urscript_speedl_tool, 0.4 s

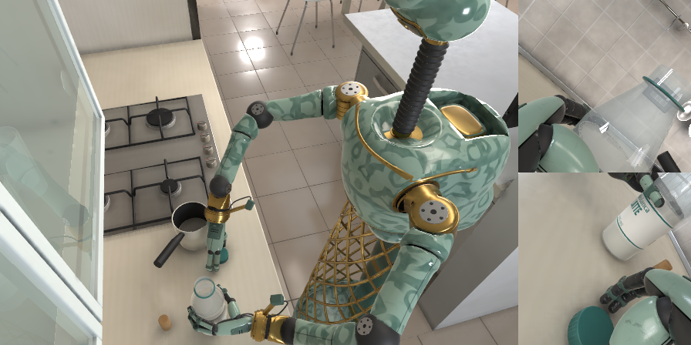R -106 897 495, 0 100 0, -23 0 -97, 60, tips 13 3 104, 18 76 105, 3 76 105. L -116 802 334, -68 0 74, 74 0 68, 62, tips 12 -2 104, 18 -77 105, 3 -77 105. Camera 910, 0 75 66, 100 0 0

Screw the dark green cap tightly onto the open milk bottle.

speedl(in_tool([0.003, -0.009, 0.002, 0.00, 0.00, 0.00]), a=5) # right
rq_move(105) # right
set_thumb([0.000, 0.017, 0.000]) # right
set_index([0.000, -0.019, 0.000]) # right
set_middle([-0.001, -0.017, 0.001]) # right
speedl(in_tool([0.000, 0.000, 0.000, 0.00, 0.00, 0.00]), a=5) # left
rq_move(106) # left
set_thumb([0.003, 0.001, 0.000]) # left
set_index([0.000, 0.000, 0.000]) # left
set_middle([0.000, 0.000, 0.000]) # left
